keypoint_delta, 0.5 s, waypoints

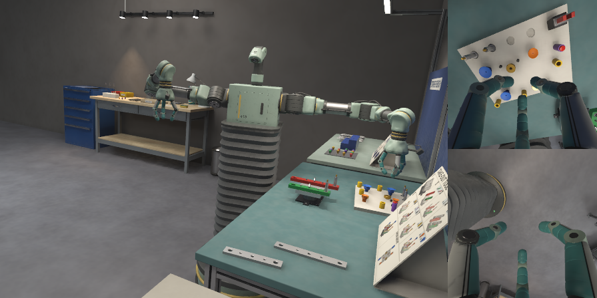R -287 243 1667, 0 100 0, -97 0 23, 63, tips 0 -39 147, 34 20 147, -34 20 147. L 759 368 1365, 0 100 -1, -21 -1 -98, 34, tips 0 24 147, 22 -13 146, -21 -12 146. Base. Camera 513, 2 23 97, 100 -7 0

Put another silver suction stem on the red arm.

R500500500496500501505500499t500499500i500500500m500500500 L599534528500501498502500507t500500500i500500500m500500500 B500500500
